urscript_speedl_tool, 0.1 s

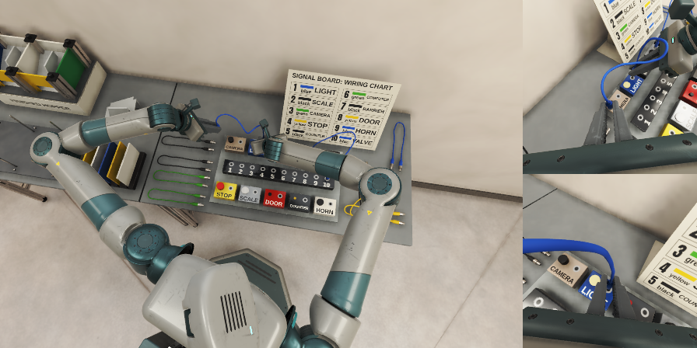R 6 1061 548, -16 81 57, 97 0 26, 13. L -171 953 539, 47 82 33, 58 0 -82, 13. Base. Camera 1157, 0 94 35, 100 0 0

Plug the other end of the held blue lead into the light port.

speedl(in_tool([-0.017, 0.003, 0.036, 0.00, 0.00, 0.00]), a=5) # right
rq_move(255) # right
speedl(in_tool([0.000, 0.000, 0.000, 0.00, 0.00, 0.00]), a=5) # left
rq_move(254) # left
set_base([0.000, 0.000, 0.00])
